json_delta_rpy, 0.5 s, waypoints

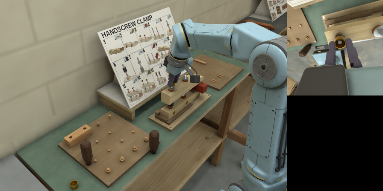R 456 -135 173, 20 0 -98, -1 -100 0, 23. Base. Camera 16 533 665, 53 -63 -57, -76 -65 0

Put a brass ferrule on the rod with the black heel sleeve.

{"arm": {"position": {"x": -0.1, "y": 0.1, "z": -11.7}, "grip": 0.00}, "base": {"forward": 0.0, "left": -0.1, "turn_left": 0.0}}
